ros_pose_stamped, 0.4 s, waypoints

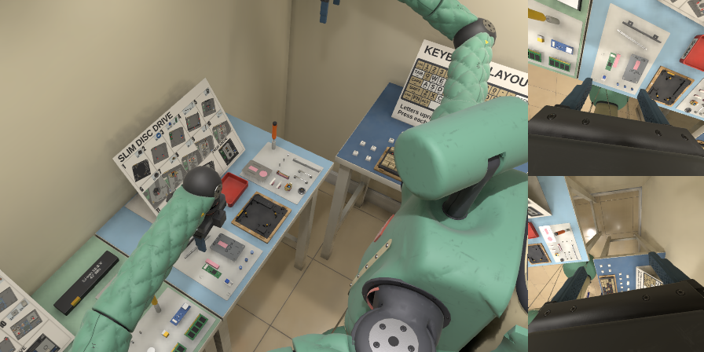R 544 -718 1226, 0 0 -100, 0 -100 0, 110. L 560 50 985, 0 0 -100, 2 -100 0, 81. Camera 174 535 1978, 27 -57 -78, -90 -44 0
right_pose: {position: {x: 0.5435, y: -0.7180, z: 1.2256}, orientation: {x: -1.000, y: 0.000, z: 0.001, w: 0.001}}
right_gripper: {position: 0.1100}
left_pose: {position: {x: 0.5597, y: 0.0504, z: 0.9854}, orientation: {x: -1.000, y: -0.008, z: 0.000, w: 0.001}}
left_gripper: {position: 0.0810}

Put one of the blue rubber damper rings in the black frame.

right_pose: {position: {x: 0.5433, y: -0.7178, z: 1.2257}, orientation: {x: -1.000, y: 0.000, z: 0.001, w: 0.000}}
left_pose: {position: {x: 0.5538, y: 0.0483, z: 0.9826}, orientation: {x: -1.000, y: -0.003, z: 0.000, w: 0.002}}
left_gripper: {position: 0.0840}
